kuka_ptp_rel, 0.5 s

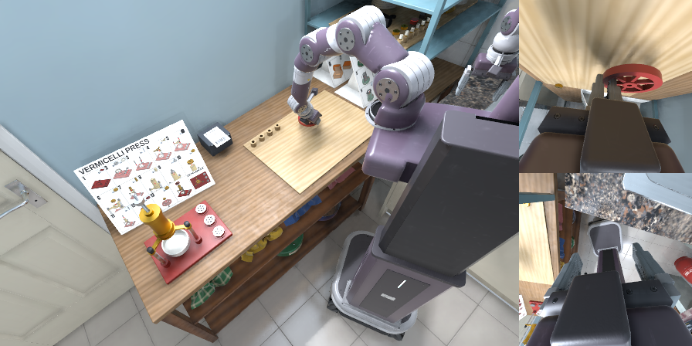R joints -24 23 19 113 0 25 24, 372 -50 311, 0 0 -100, 0 -100 0, 94. L joints 63 63 47 58 80 35 19, 350 476 64, 54 -20 -82, 36 93 1, 11. Torso joints 899. Base. Camera -581 213 948, 51 34 -79, 42 -90 -12

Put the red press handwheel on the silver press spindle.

R: PTP_REL {A1 0.05, A2 0.21, A3 -0.06, A4 -0.24, A5 0.03, A6 0.15, A7 -0.08}
L: PTP_REL {A1 15.10, A2 -21.34, A3 10.25, A4 15.17, A5 4.08, A6 -0.11, A7 -7.25}
L: GRIP(0.3)
